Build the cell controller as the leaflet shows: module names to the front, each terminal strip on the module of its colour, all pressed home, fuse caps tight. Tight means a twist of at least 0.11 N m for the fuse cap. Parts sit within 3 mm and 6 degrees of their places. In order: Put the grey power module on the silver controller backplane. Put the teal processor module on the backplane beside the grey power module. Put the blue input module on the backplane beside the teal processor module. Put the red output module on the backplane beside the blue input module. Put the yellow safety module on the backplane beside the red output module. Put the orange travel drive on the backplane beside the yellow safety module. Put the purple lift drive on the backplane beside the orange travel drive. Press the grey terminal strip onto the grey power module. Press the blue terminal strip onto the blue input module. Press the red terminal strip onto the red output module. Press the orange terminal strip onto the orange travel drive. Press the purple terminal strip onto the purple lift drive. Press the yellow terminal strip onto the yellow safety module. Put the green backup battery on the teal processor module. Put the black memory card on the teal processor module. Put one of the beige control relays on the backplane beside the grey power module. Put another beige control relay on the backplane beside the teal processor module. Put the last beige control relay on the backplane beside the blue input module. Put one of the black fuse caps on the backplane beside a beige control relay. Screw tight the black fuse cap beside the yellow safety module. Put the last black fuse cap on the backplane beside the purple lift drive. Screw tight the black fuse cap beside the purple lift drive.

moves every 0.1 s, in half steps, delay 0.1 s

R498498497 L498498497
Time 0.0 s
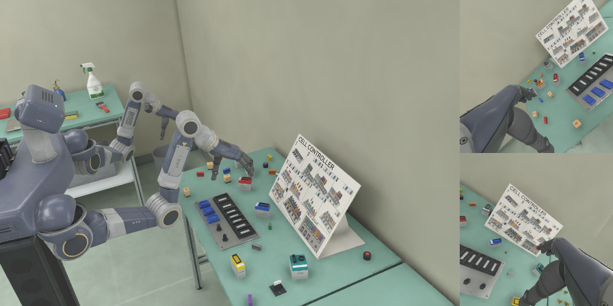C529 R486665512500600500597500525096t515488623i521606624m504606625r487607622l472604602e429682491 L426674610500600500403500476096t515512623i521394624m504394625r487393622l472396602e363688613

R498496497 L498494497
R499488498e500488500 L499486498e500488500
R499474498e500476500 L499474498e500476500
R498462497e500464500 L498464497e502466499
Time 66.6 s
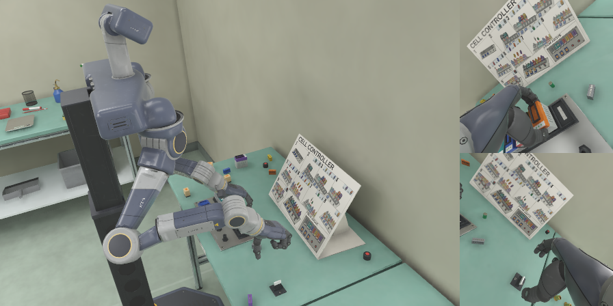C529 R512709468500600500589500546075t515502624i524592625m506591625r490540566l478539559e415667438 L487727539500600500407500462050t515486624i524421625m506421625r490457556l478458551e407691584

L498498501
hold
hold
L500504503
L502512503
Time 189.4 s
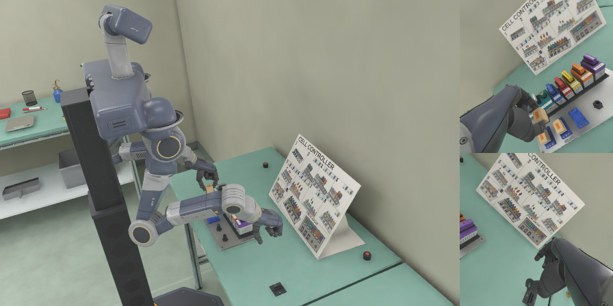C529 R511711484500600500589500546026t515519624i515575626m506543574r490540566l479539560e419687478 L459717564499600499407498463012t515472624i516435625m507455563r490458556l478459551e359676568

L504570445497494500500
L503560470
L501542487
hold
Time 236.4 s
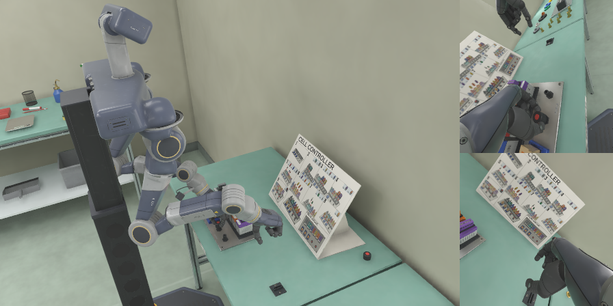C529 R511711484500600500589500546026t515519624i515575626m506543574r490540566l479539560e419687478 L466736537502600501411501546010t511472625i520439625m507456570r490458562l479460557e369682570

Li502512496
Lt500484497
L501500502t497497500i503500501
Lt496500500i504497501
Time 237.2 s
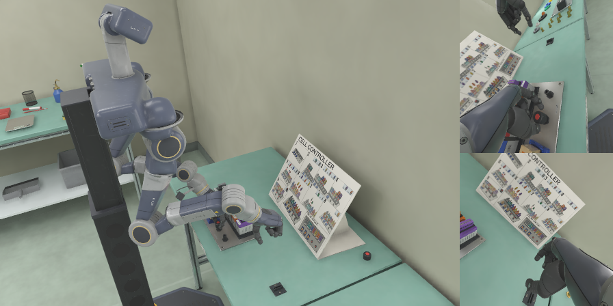C529 R511711484500600500589500546026t515519624i515575626m506543574r490540566l479539560e419687478 L467736537502600501411501546013t504473625i526435625m507456570r490458562l479460557e369682570

Lt512503500i488497500
Lt509500500i493501500
Lt505493499i498507499
Lt502487498i501513498
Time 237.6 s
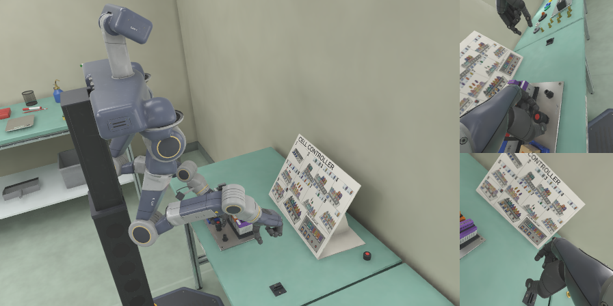C529 R511711484500600500589500546026t515519624i515575626m506543574r490540566l479539560e419687478 L466736537502600501411501546014t516474625i515435625m507456570r490458562l479460557e369682570

Lt501486497i502514497
Lt498488497
Lt497488497
hold
hold
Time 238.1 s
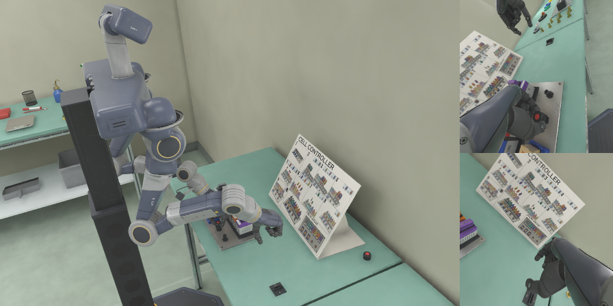C529 R511711484500600500589500546026t515519624i515575626m506543574r490540566l479539560e419687478 L466736537502600501411501546011t516472625i516438625m507456570r490458562l479460557e369682570

Lt498487497i502511496
Li503511496
Lt498487497
Lt498487497
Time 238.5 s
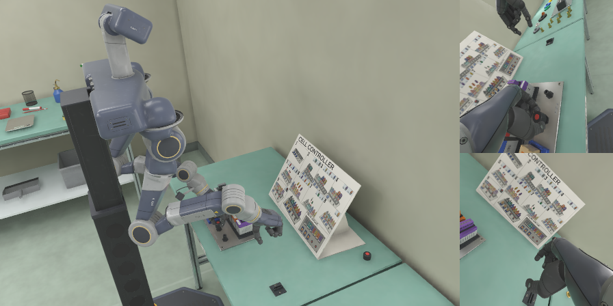C529 R511711484500600500589500546026t515519624i515575626m506543574r490540566l479539560e419687478 L466736537502600501411501546011t514472625i518438625m507456570r490458562l479460557e369682570

hold
Lt499501500i501497500
Lt499503500i502495500
Lt499503500i501495500
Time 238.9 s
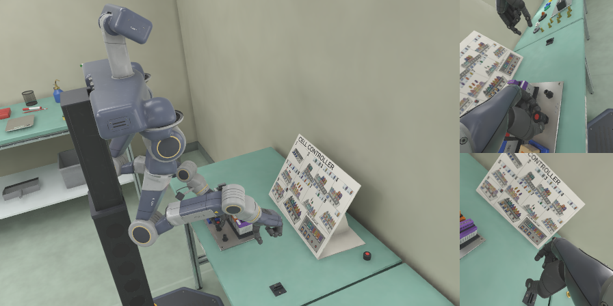C529 R511711484500600500589500546026t515519624i515575626m506543574r490540566l479539560e419687478 L466736537502600501411501546012t512473625i519437625m507456570r490458562l479460557e369682570

Lt501502499i499496500
Lt503502500i496498500
Lt505501500i495499500
Lt504499500i496501500
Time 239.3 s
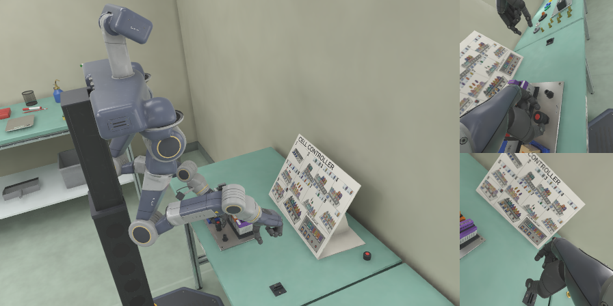C529 R511711484500600500589500546026t515519624i515575626m506543574r490540566l479539560e419687478 L467736537502600501411501546017t513476625i517432625m507456570r490458562l479460557e369682570

Lt503495500i499505500
Lt501489498i501511498
Lt500486497i502514497
Lt497487497i502512497
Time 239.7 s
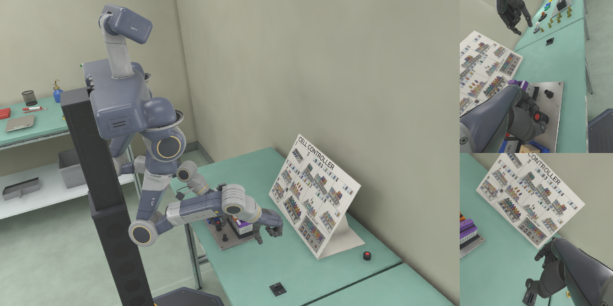C529 R511711484500600500589500546026t515519624i515575626m506543574r490540566l479539560e419687478 L466736537502600501411501546011t517473625i515437625m507456570r490458562l479460557e369682570

hold
hold
hold
hold
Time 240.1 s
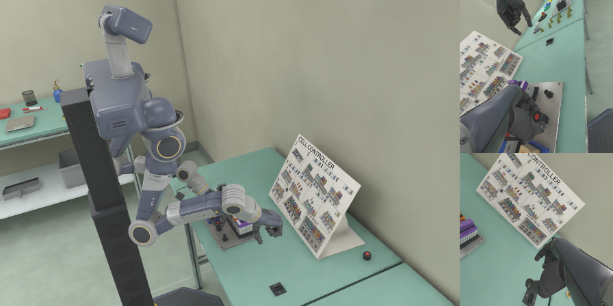C529 R511711484500600500589500546026t515519624i515575626m506543574r490540566l479539560e419687478 L466736537502600501411501546011t515472625i516438625m507456570r490458562l479460557e369682570

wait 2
Li502511497
hold
Lt501489498i501509498
Lt500496499i500503499
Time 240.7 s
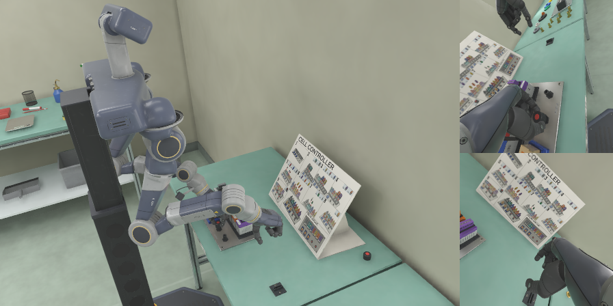C529 R511711484500600500589500546026t515519624i515575626m506543574r490540566l479539560e419687478 L466736537502600501411501546011t515472625i516438625m507456570r490458562l479460557e369682570

Lt500503500i500496500
Lt499504500i500495500
Lt500503500
hold
hold
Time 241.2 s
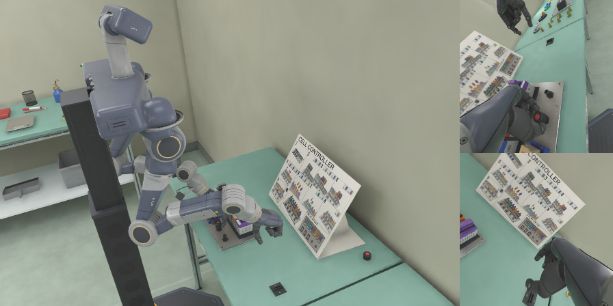C529 R511711484500600500589500546026t515519624i515575626m506543574r490540566l479539560e419687478 L466736537502600501411501546017t515476625i516433625m507456570r490458562l479460557e369682570

hold
Lm500500501
Lt500499500i499498500m500501504r500500502l500500502
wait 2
L500502503498500501500r500501501l500501501
L501502504497500502500
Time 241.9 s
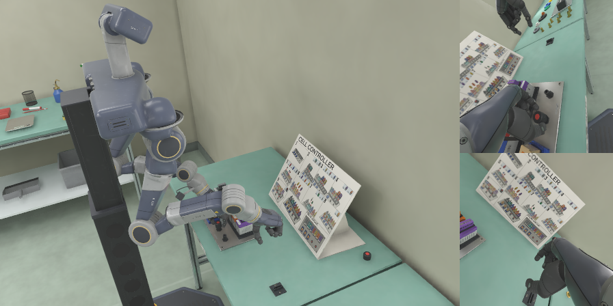C529 R511711484500600500589500546026t515519624i515575626m506543574r490540566l479539560e419687478 L466736537502600501411501546017t515475625i515431625m507457574r490458564l479460558e369682570

Lr500501501l500501501
Lr500501501
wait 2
Lt500493500i500505500
hold
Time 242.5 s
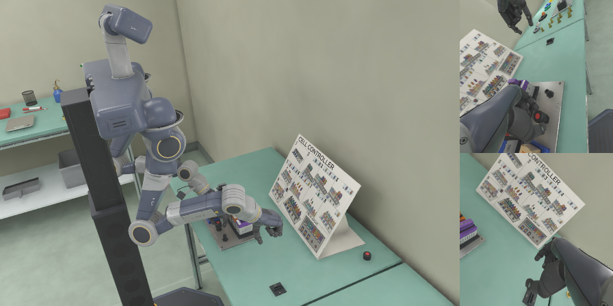C529 R511711484500600500589500546026t515519624i515575626m506543574r490540566l479539560e419687478 L467736537501600500411500546016t515475625i515431625m507457574r490460566l479461560e369683570

L498500501t500499500i500505500
Lt500500499i500505500
Lt500497499i500501500
Lt501489497i501506498m499500499r500500499l500500499
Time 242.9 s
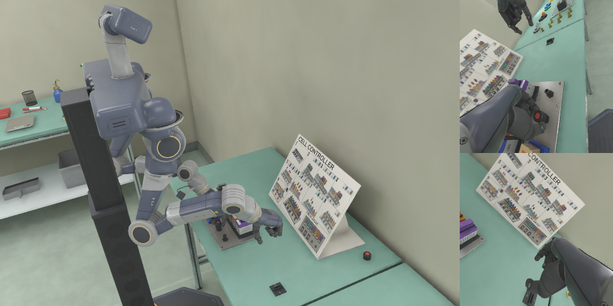C529 R511711484500600500589500546026t515519624i515575626m506543574r490540566l479539560e419687478 L467736538501600500411501546012t515474625i515436626m507457574r490460566l479461560e369683570

Lt501482496i502512496m500500497r500500497l500500497
Lt502478494i503516495l501500497
Lm500500497r500500497
Lt501480494m500500497r500500497l501499497
Lt501481494i502516494m500500497
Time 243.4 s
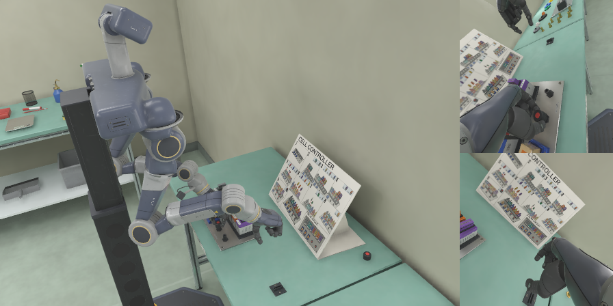C529 R511711484500600500589500546026t515519624i515575626m506543574r490540566l479539560e419687478 L466737538501600500411500546009t515471625i516437625m506456571r490460562l479461556e369683570

Lm500500497r500500497l500500498
Lm500500497r500500497l500500498
L500498500500506500500
L500498500500514500500m500500497r499499498l500499498
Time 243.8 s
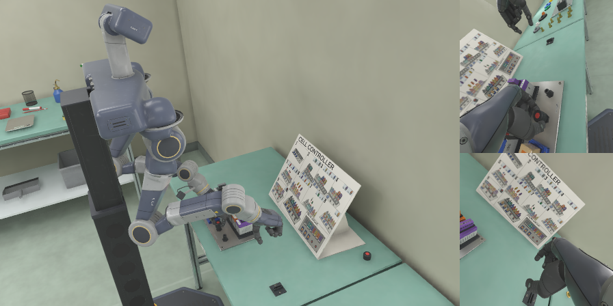C529 R511711484500600500589500546026t515519624i515575626m506543574r490540566l479539560e419687478 L466737538500600500412500547010t515471625i516437625m507456567r491460558l479460553e370683571

L500500500500526500500
L500500500500540500500
L500500500500550500500m500499498r500499499l500499499
L499500498500556500500
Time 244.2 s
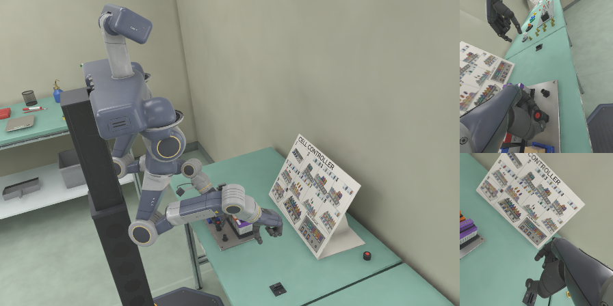C529 R511711484500600500589500546026t515519624i515575626m506543574r490540566l479539560e419687478 L467737538501600500428500569010t517471625i515437625m507456564r490459557l479459552e375686576

L499498498500556500500
L499498498498556501500t498481494r500498499
L499500498498556501500
L499500498500556500500
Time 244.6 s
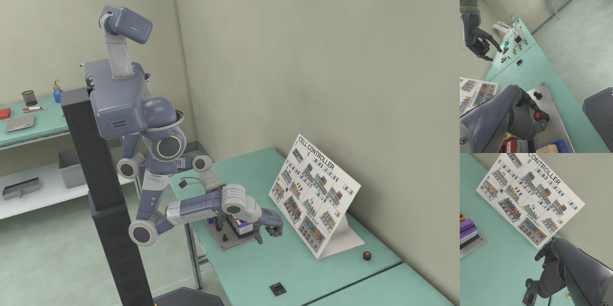C529 R511711484500600500589500546026t515519624i515575626m506543574r490540566l479539560e419687478 L467737538500600500457500590010t519471625i515437625m507455563r490458556l478459551e382689580

L497500500500556500500t494482494
L497500500500558500500
L497500500500548500500
L497500500498532501500t491483495
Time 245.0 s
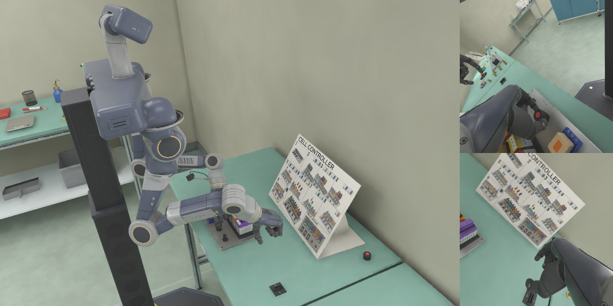C529 R511711484500600500589500546026t515519624i515575626m506543574r490540566l479539560e419687478 L466737538501600500501500600009t522470624i515437625m507455563r490457556l478459551e397691583

L500498500500490500500
hold
Lt490483494i503517494
hold
